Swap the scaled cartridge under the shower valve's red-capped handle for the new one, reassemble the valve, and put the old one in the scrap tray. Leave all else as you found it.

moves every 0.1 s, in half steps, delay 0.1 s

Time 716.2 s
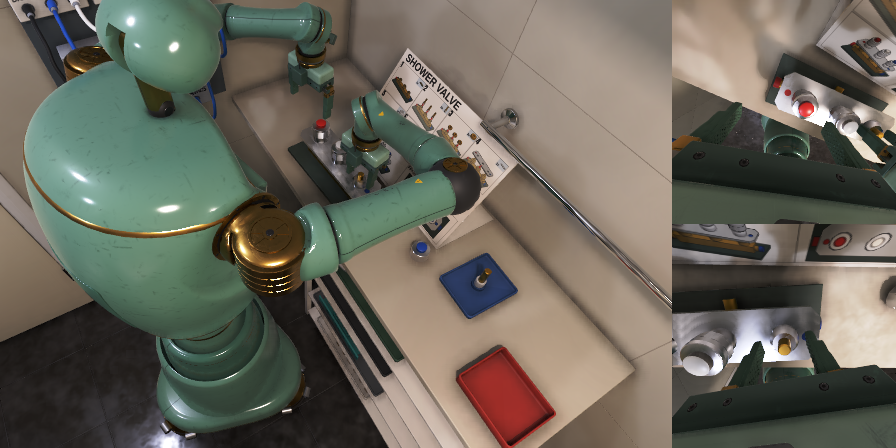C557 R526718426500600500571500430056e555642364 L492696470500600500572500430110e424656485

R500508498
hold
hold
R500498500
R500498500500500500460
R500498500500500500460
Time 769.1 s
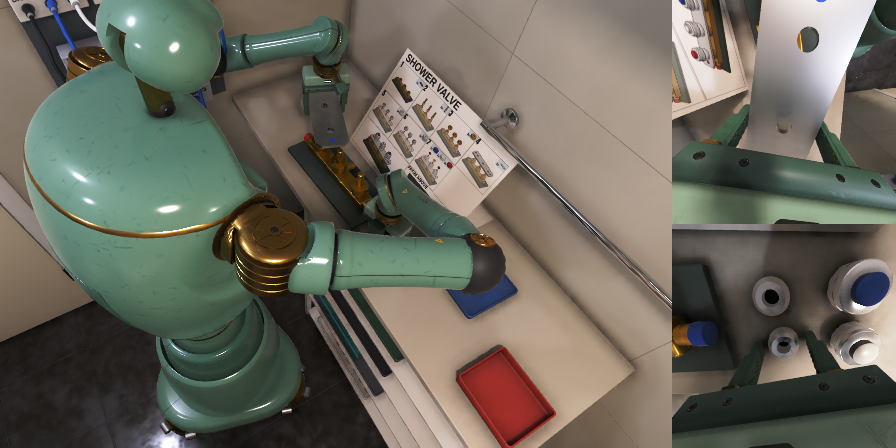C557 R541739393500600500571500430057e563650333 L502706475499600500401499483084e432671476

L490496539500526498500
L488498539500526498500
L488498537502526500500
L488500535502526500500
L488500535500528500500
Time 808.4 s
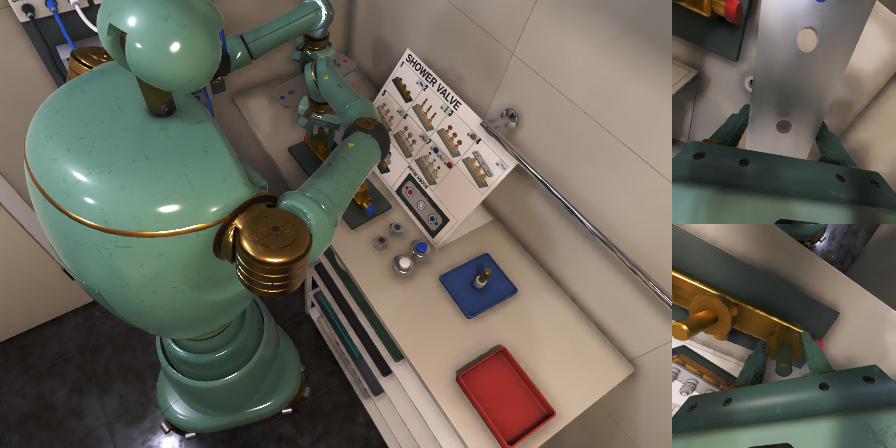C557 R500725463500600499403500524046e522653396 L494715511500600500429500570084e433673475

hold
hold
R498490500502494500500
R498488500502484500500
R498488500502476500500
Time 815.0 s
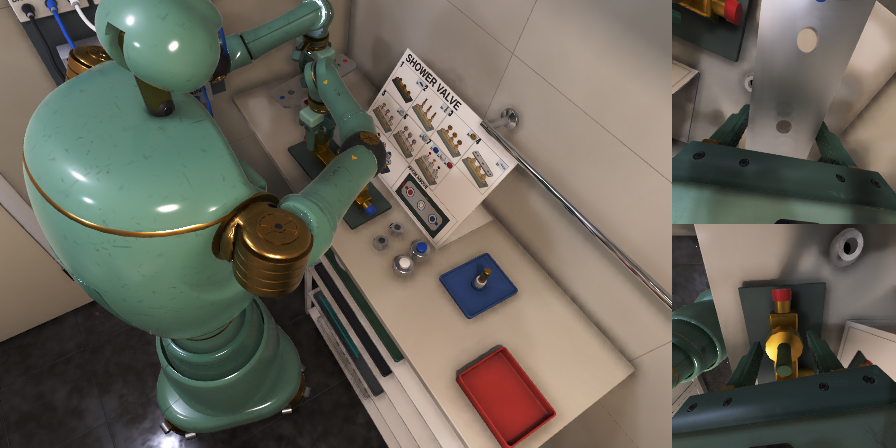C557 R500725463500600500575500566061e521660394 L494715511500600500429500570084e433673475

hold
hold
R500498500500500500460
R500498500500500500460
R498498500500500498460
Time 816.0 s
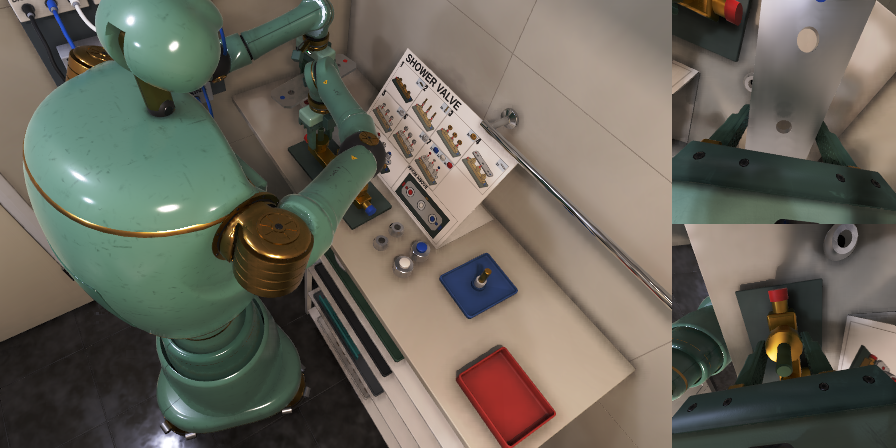C557 R500725463500600500573500568046e521660395 L494715511500600500429500570084e433673475

R498490500500452500500
R498490500500434500500
R498490498500420500500
R498490498500410500500
R498490498500404500500
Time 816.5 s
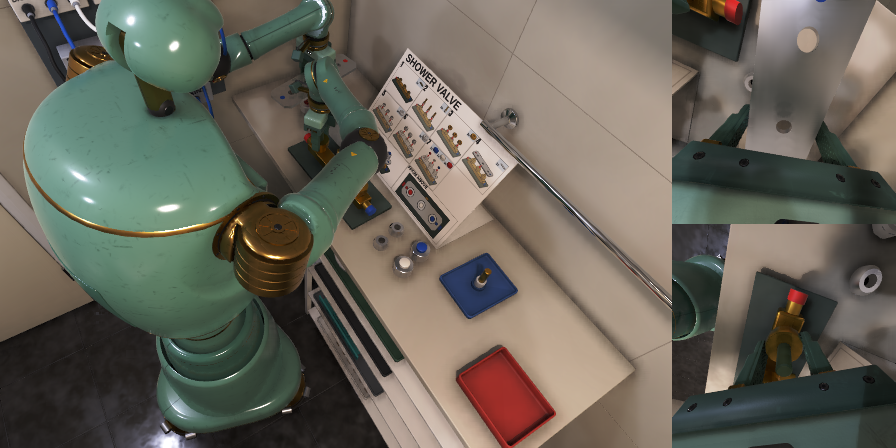C557 R500724463500600500530500595046e521658395 L494715511500600500429500570084e433673475

R498490500500400500500e504490502
R498490500500400500500
R498490500500402500500
R498490500500402500500
R498490500500400500500
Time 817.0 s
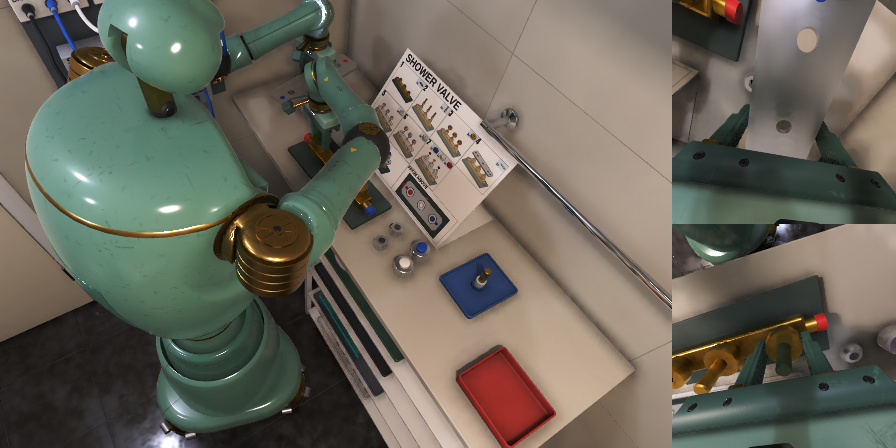C557 R500724463500600500433500574046e522654396 L494715511500600500429500570084e433674475

R498490500500400500500
R498490500500402500500
R498490500500402500500
R498490500500402500500
R498490500500402500500
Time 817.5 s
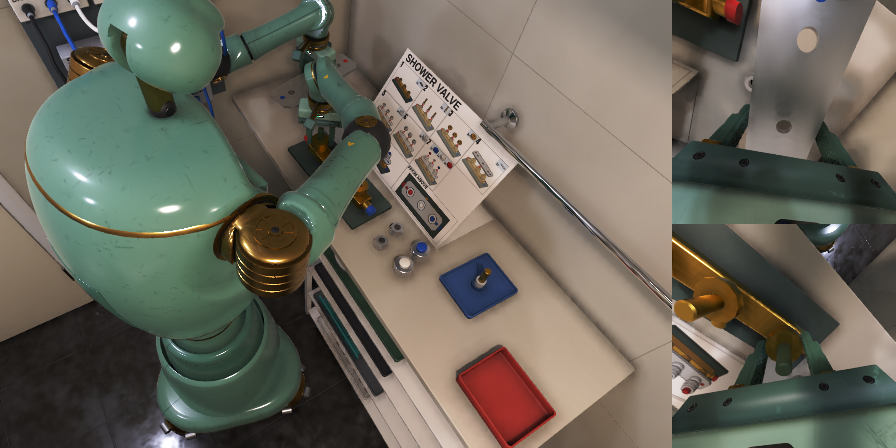C557 R500724463500600499400500497046e522652397 L494715511500600500429500570084e433674475

R498490502500400500500
R498490502500400500500
R498490502500400502500
R498490502500402502500
R498490500500402500500
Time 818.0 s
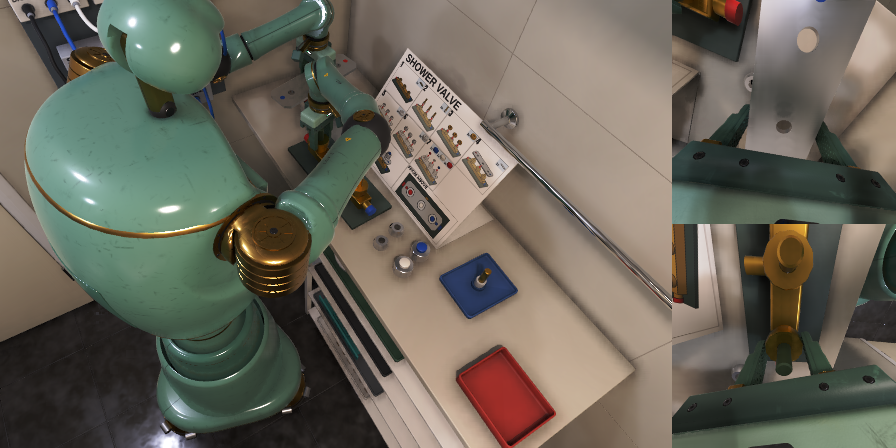C557 R500724463500600500453500412046e521648397 L494715511500600500429500570084e433674475

R498492500500400500500
R498492500500402500500
R498492500500406500500
R498492500500414500500
R498492500500428500500
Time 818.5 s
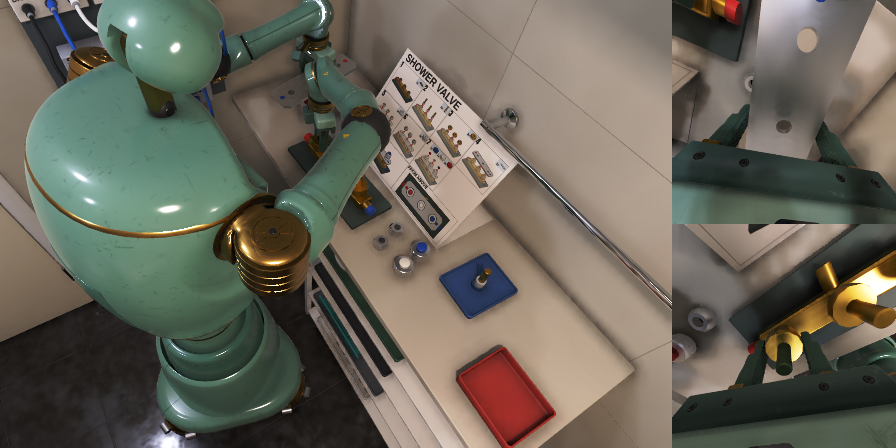C557 R500724463500600500535500406046e521647398 L494715511500600500429500570084e433674475

R498492500500446500500
R498492500500466500500
hold
hold
hold
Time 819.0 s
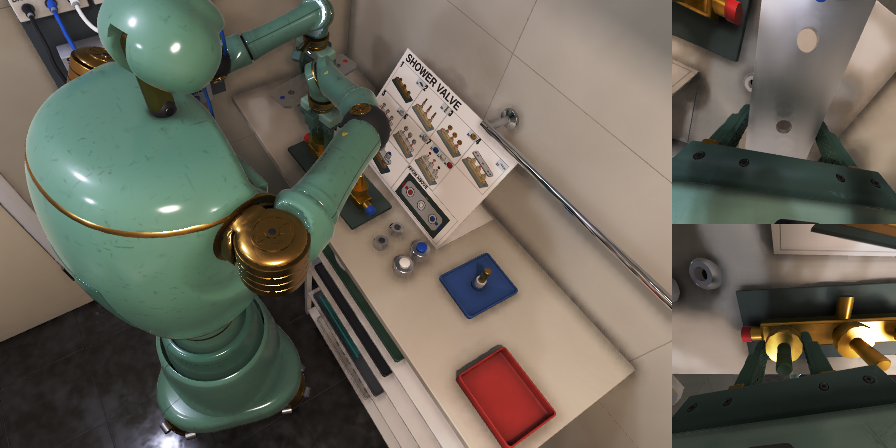C557 R500724463500600500572500430046e521646398 L494715511500600500429500570084e433674475

R498492500500486500500
R498492500500468500500
R498490500500458500500
R498490498500456500500
R498492498500464500500
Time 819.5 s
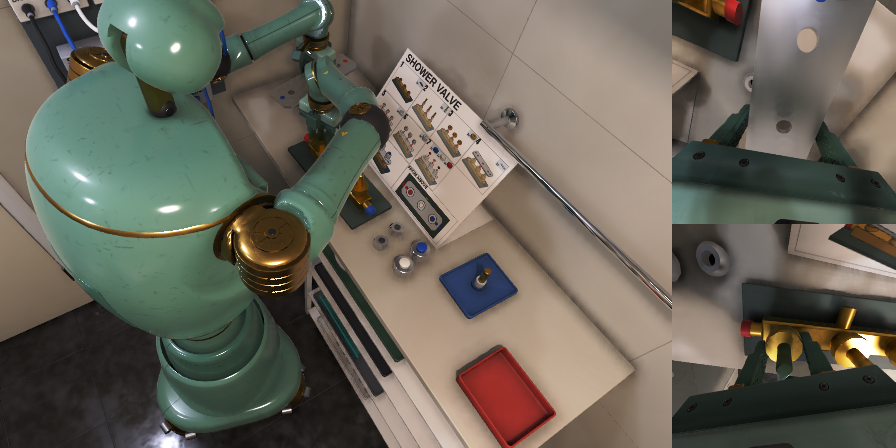C557 R500724463500600500587500450046e521645398 L494715511500600500429500570084e433674475

R498492498500474500515
hold
hold
R502500498500500500500
R500500498500502500500
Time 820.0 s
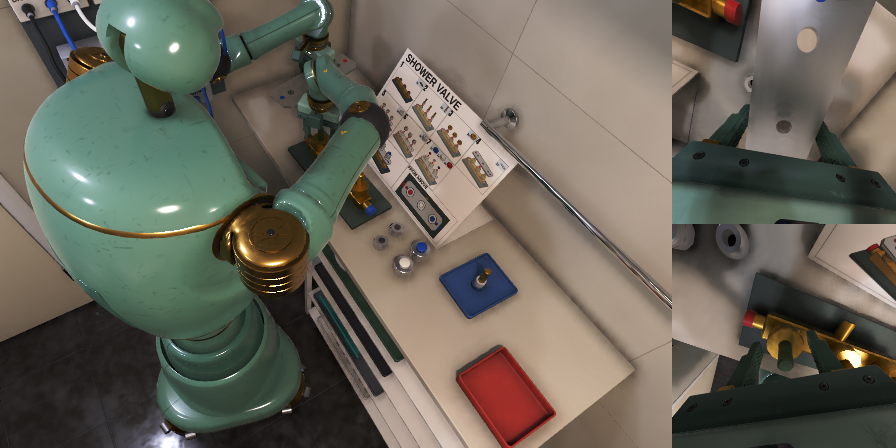C557 R500723463500600500594500465061e521645398 L494715511500600500429500570084e433674475

R498502500500512500500
R498504500500522500500
R500504498500532500500e500512498
R500500498500540500500
R500498498500556500500
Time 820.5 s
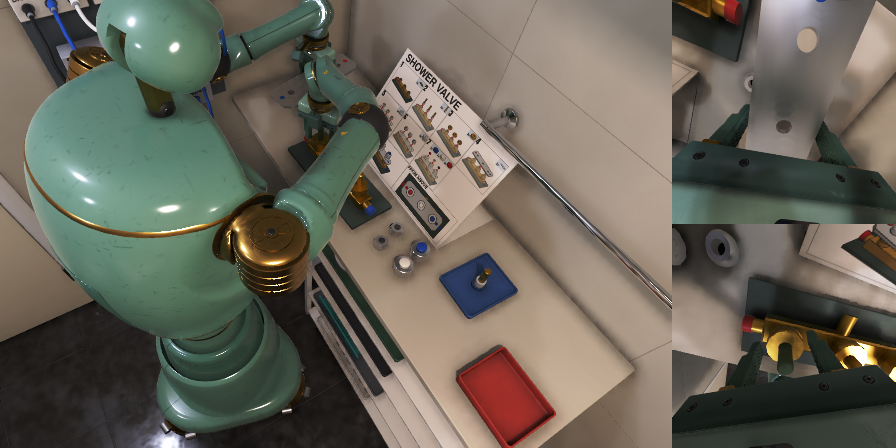C557 R500724463500600500585500447061e520646398 L494715511500600500429500570084e433673475

R498500498500572500500
R498498500500586500500
R498498498500594500500
R498498498500598500500
R500498500500598500500
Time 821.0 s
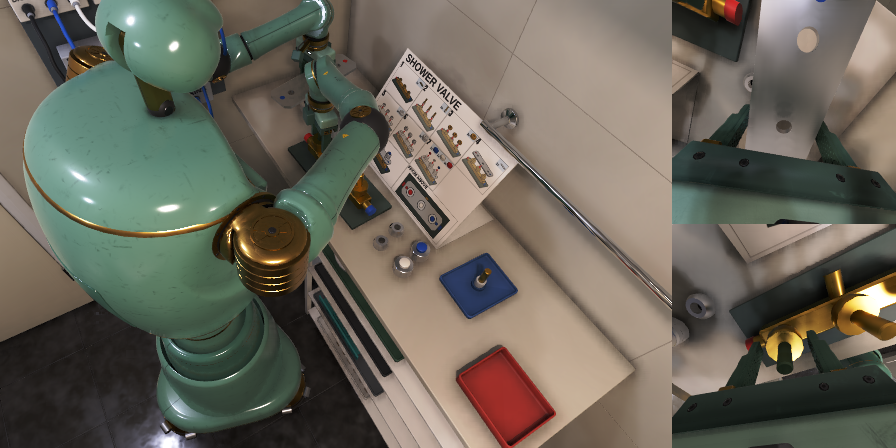C557 R500724463500600500532500405061e520647397 L494715511500600500429500570084e433673475

R500498500500598500500
R498498498500600500500
R500498498500600500500
R500500498500598498500e504514496
R500500498500598498500
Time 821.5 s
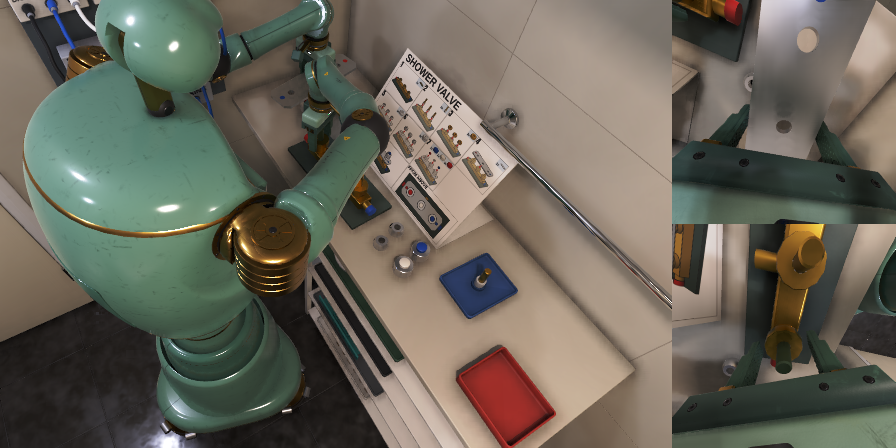C557 R500724463500600499434499425061e521650397 L494715511500600500429500570084e433673475

R500498500500598500500
R498498500502598500500
R498500498500600500500
R500500500500600500500
R500500500500598498500
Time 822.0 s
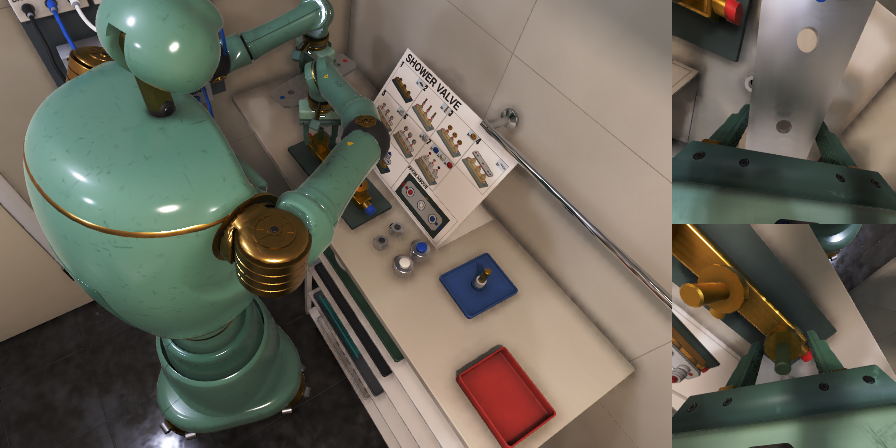C557 R500724463499600500401499511061e521652396 L494715511500600500429500570084e433673475

R500498498500598498500
R498498498500598500500
R498498498500598500500
R500498500500600500500
R500500500500598500500
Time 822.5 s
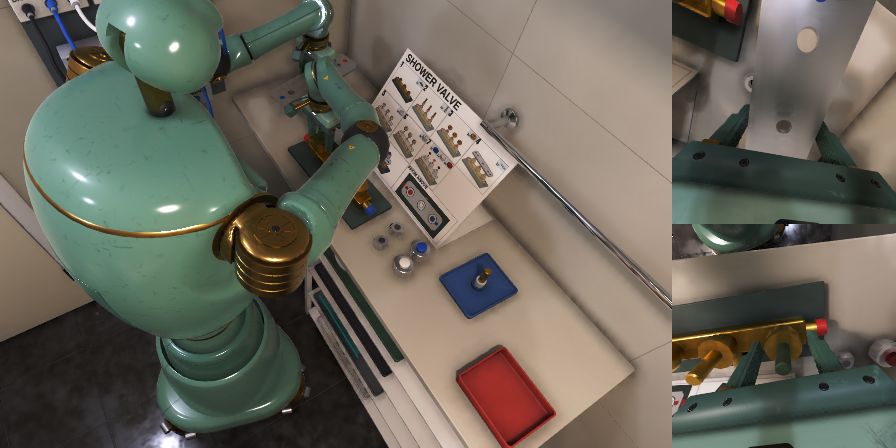C557 R500724463500600500452500588061e522655396 L494715511500600500429500570084e433673475

R500500498500598500500
R498498498500598500500e498518496
R498498498500596500500
R500500500500590498500
R500500500500580498500
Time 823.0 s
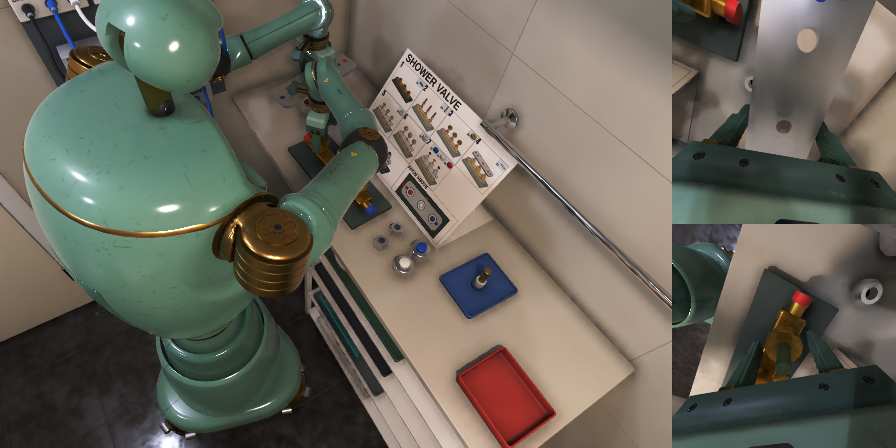C557 R500724463500600500543500590061e521659395 L494715511500600500429500570084e433673475

R498498500500562500500
R498498498500544500500
R498498498500524500500
hold
hold
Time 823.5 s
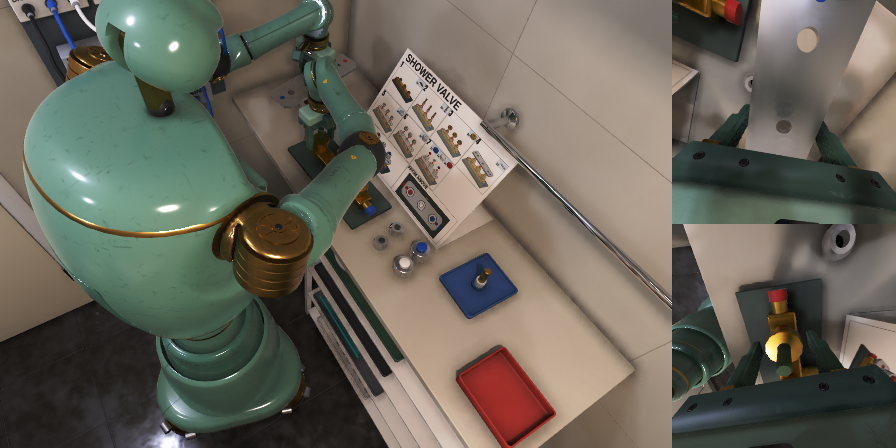C557 R500724463500600500577500563061e521660395 L494715511500600500429500570084e433673475

R500500498500498500460
R500500498500498500460
R500498498500500500460
R500498498500500500490
R500498500500498500490
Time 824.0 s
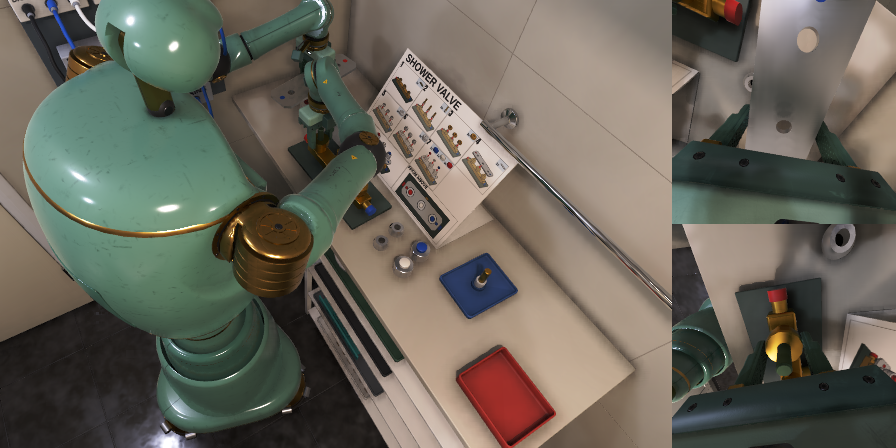C557 R500724463500600500577500564046e521660395 L494715511500600500429500570084e433673475

R498494500500492500490
R498488500500484500500
R498488500500472500500
R498490498502462500500
R498490498502444500500
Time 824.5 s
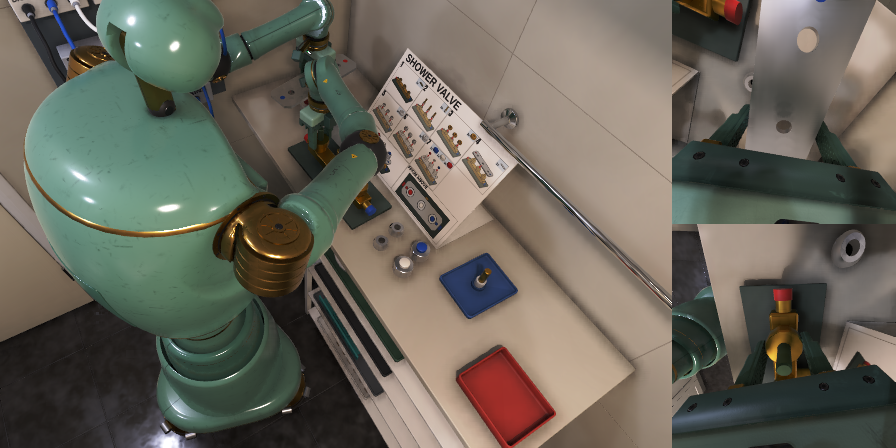C557 R500724463500600500562500578046e521659395 L494715511500600500429500570084e433673475

R498490500500426500500
R498490500500414500500
R498490500502406500500
R500490500502402500500
R500490500500400500500
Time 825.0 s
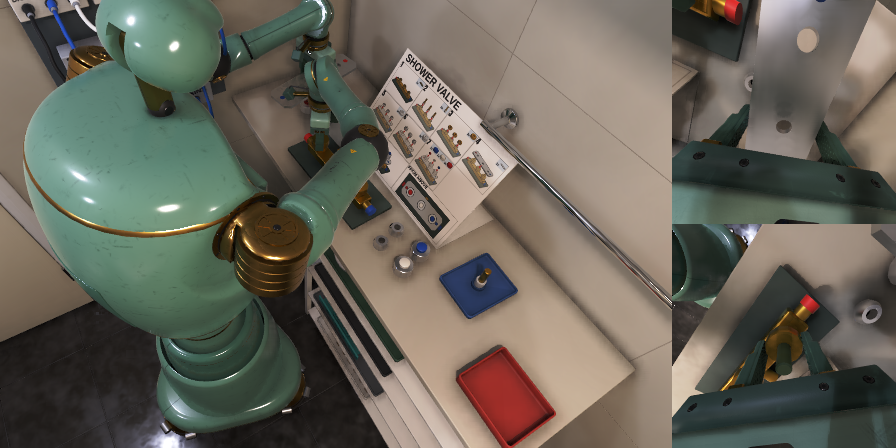C557 R500724463500600499484500599046e521656395 L494715511500600500429500570084e433673475

R500490500502400500500
R498490500502402500500
R498490500500402500500
R498490500500400500500e502492502
R498490500502402500500
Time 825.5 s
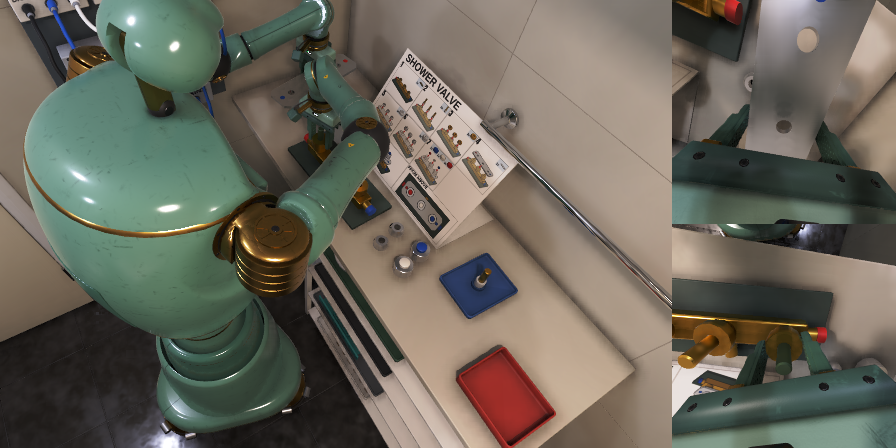C557 R500724463500600499410501543046e522653396 L494715511500600500429500570084e433673475

R498490500502402502500
R498490500500402502500
R498490500500400500500
R498490500500400500500
R498490500500402502500
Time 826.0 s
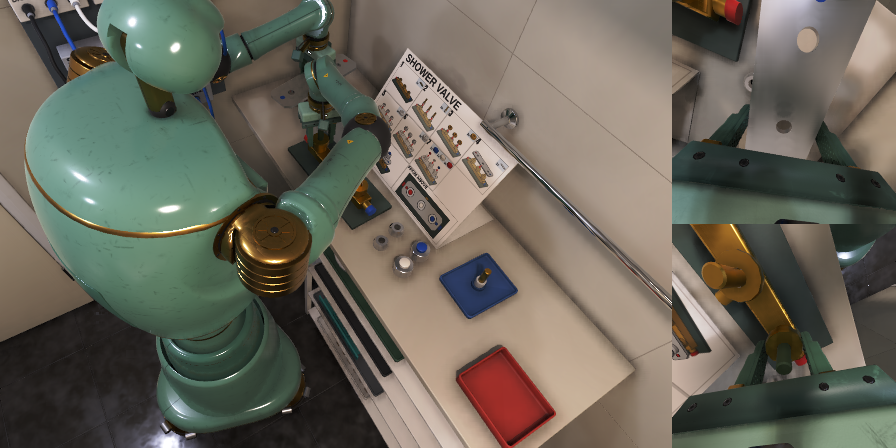C557 R500724463501600499408500460046e522650397 L494715511500600500429500570084e433673475

R498490500500402502500
R498490500500402502500
R496490500500400502500
R496492500500400500500
R496492500500400500500
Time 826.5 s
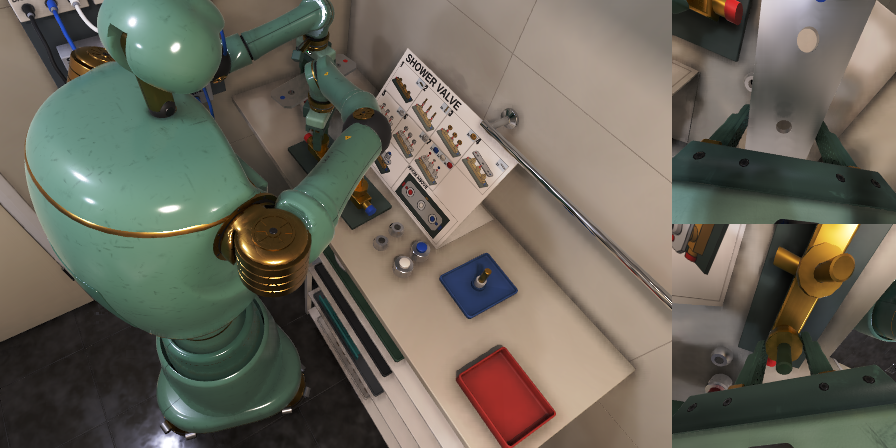C557 R500724463501600500480500402046e521648397 L494715511500600500429500570084e433674475

R496492500500402500500
R498496500500410500500
R500498498498420500500
R498498498498438500500
R498500498500458500500
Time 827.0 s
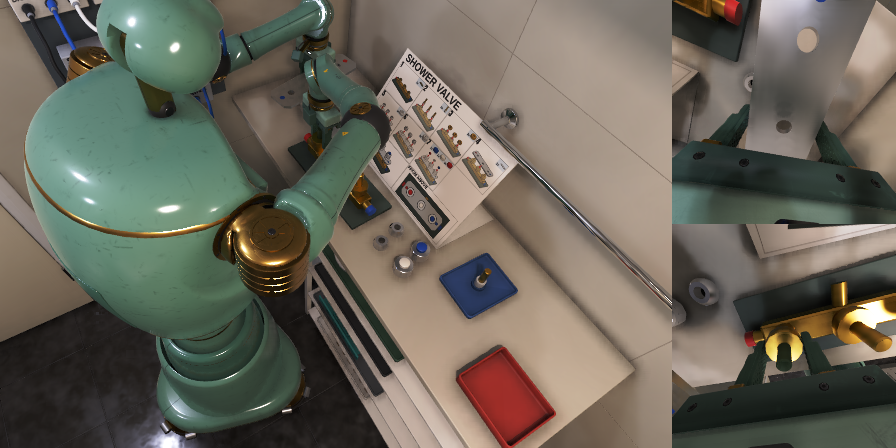C557 R500723464500600500560500420046e521645398 L494715511500600500429500570084e433674475

R498500498500476500500
hold
hold
R500494498
R502490498
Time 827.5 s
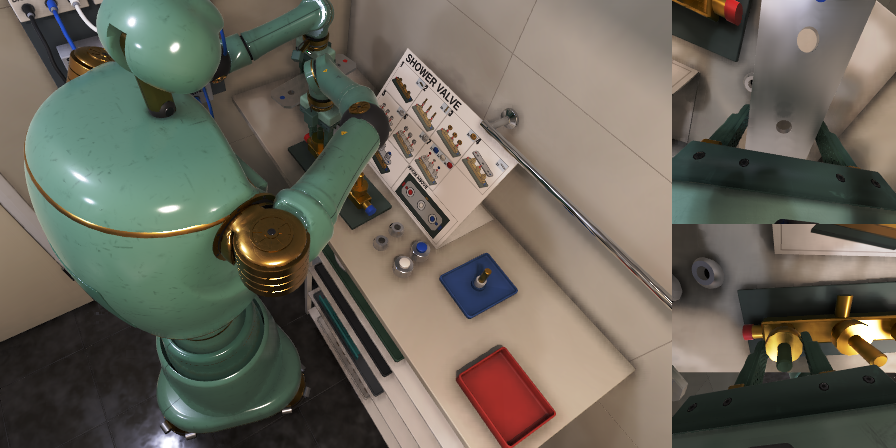C557 R500723463500600500572500430046e521645398 L494715511500600500429500570084e433674475

R502484500
R500480500
R500476498
R498472498
R498470498
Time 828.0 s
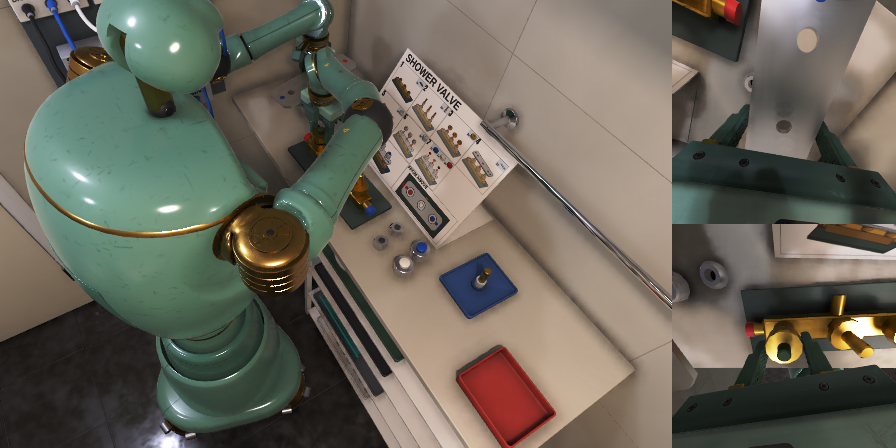C557 R500718463500600500571500430046e521642398 L494715511500600500429500570084e433674475

R498470498
R500472498
R502474500
R500474500
R500472498
